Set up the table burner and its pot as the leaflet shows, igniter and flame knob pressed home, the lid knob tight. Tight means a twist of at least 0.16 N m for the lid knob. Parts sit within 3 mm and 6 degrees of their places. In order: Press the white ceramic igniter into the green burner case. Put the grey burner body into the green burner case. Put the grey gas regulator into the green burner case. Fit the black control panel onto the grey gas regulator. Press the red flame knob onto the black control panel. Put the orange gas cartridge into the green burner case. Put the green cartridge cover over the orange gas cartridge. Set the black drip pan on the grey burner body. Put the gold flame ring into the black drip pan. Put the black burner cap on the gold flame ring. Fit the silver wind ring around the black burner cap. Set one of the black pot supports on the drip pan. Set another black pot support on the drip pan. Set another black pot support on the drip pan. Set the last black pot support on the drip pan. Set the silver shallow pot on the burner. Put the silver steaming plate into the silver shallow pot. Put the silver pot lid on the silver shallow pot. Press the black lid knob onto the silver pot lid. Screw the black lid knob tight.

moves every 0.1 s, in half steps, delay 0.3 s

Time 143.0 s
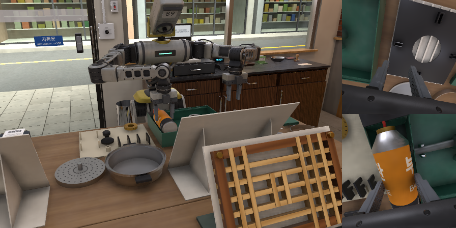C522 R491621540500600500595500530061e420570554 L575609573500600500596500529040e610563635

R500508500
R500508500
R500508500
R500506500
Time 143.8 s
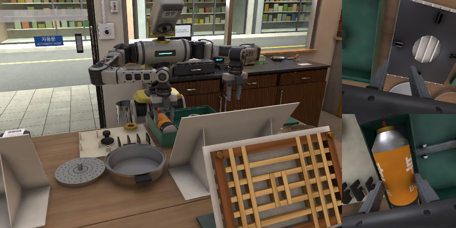C522 R491625540500600500595500530061e420572554 L575609573500600500596500529040e610563635

R500498500
hold
hold
hold
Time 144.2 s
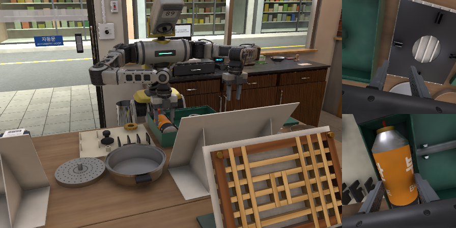C522 R491626540500600499595501530061e420572554 L575609573500600500596500529040e610563635

hold
hold
R499500502500500500515
R499500502500500500510
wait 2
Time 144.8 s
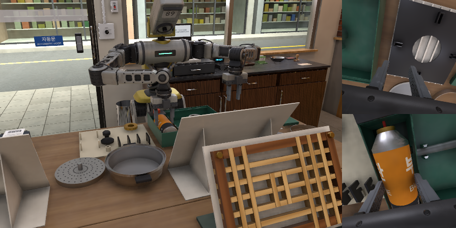C522 R491626540500600500595500530061e420572554 L575609573500600500596500529040e610563635

hold
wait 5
R500490500 L511500504500500500494
R503476499 L527500507
R503462499 L546500513
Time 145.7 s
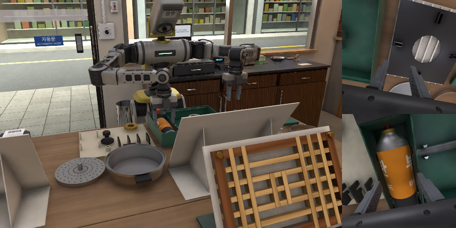C522 R491626541500600500595500530071e420572554 L575609573500600500596500529040e610563635

R501452498 L557500518500502500500
R494448500 L567500521
R487450500500502500500 L572500523500502500500
R474458502500504500500 L572500525
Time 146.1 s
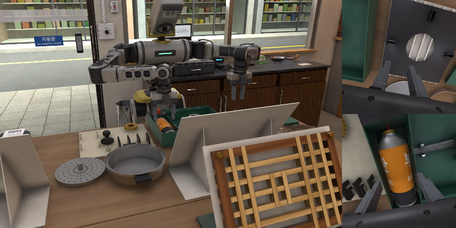C522 R491620540500600500595500530071e420570554 L582609575500600500596500529034e612563639

R459468504500504500500 L570500523500502500500
R446482506502506501500 L570498523
R439492506502506501500 L571496521501502498500
R436494505500506500500 L573498521501504498500
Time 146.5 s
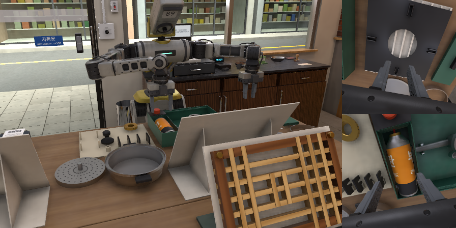C522 R487610541500600500596500529071e418566554 L597609581500600500596500528034e614563649

R434496502500506500500 L575498522
R434496502500506500500 L576500524
R434496502499506502500 L576500524500502500500
R436496505501506503500 L575500522
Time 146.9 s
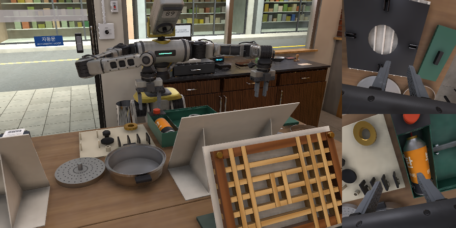C522 R473608542501600500597500524071e406565558 L613609585500600500597500525034e615563656

R437498505502506501500 L573500521
R436498505500506500500 L569508520501502498500
R434498504500506500500 L565518519e501496503
R434498504500506500500 L550532514
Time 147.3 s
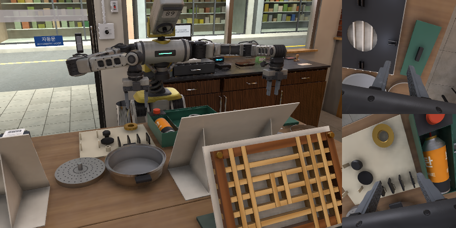C522 R459607542500600500598500520071e393564564 L630609590499600500597501524034e615563660

R434498502500506500500 L530542510
R441498502 L513550504500502500500
R453498504502504501500 L506550502
R468498502 L500540500
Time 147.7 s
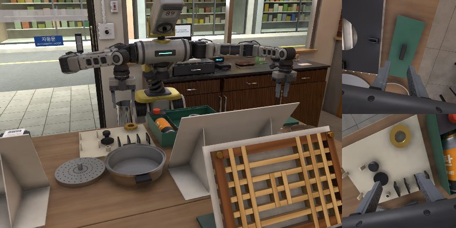C522 R445606543500600500599500515071e382563574 L642614594500600500597500524034e615563660

R479500500499502502500 L499524502
R490500499 L500510500
R496500501
hold
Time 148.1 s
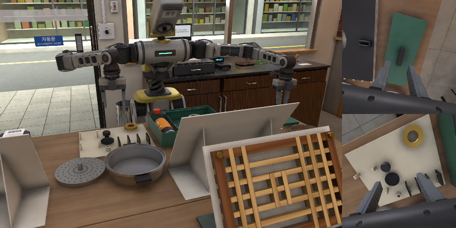C522 R435606544500600500599500513071e375563581 L644623594500600500597500523034e615565660

hold
L498500499
L500504500
L502508501
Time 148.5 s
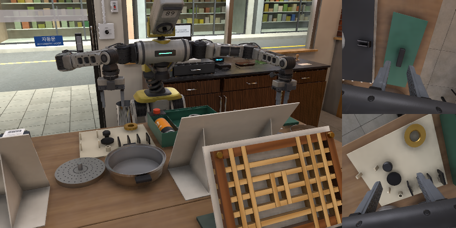C522 R434606544500600500599500513071e374563582 L644624595500600500597500523034e615565661

L502512501
L500512500
L502512501
L502512501
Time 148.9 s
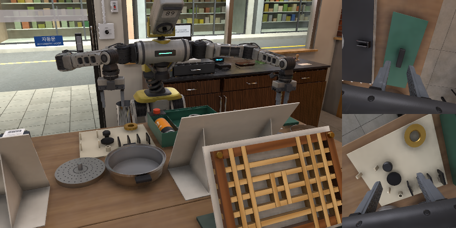C522 R434606544500600500599500513071e374563582 L644625595500600500597500523034e615565660

L502512501
L502512501
L502512501
L500510500
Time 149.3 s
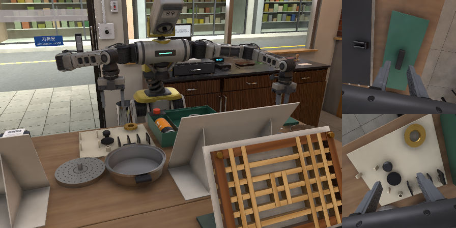C522 R434606544500600500599500513071e374563582 L644628595500600500597500523034e615566660

L500510500
L500512500
L500512500
L501510498
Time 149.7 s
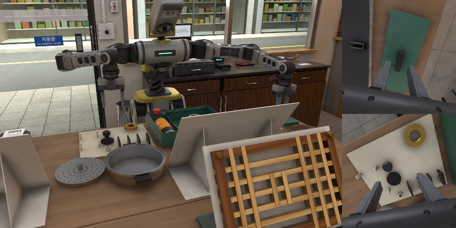C522 R434606544500600500599500513071e374563582 L644630595500600500597500523034e615567660

L501510498
L502510501
L501512503
L500512500
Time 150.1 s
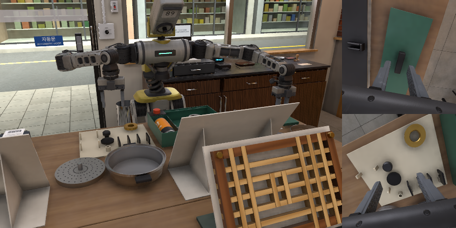C522 R434606544500600500599500513071e374563582 L644633594500600500597500523034e615567659

L498512499
L498512499
L499512502
L500512500
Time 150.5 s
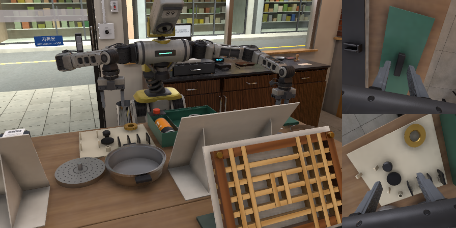C522 R434606544500600500599500513071e374563582 L644635595500600500597500523034e614568659

L498512499
L498508499
hold
L500500500
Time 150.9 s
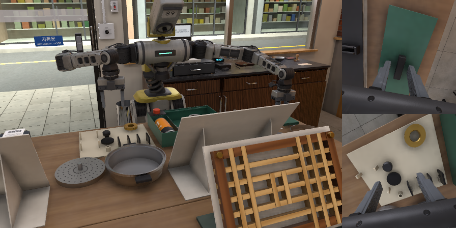C522 R434606544500600500599500513071e374563582 L644638595500600500597500523034e614569659

hold
L500500500501500498492
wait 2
L500500500500500500492
hold
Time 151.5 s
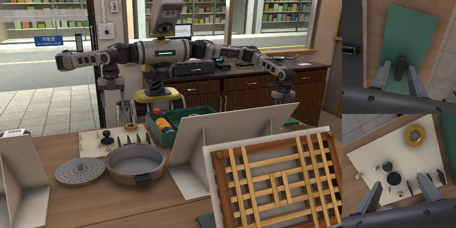C522 R434606544500600500599500513071e374563582 L644639595500600500597500523032e614569659

L500500500500500500492
hold
L500500500500500500495
hold
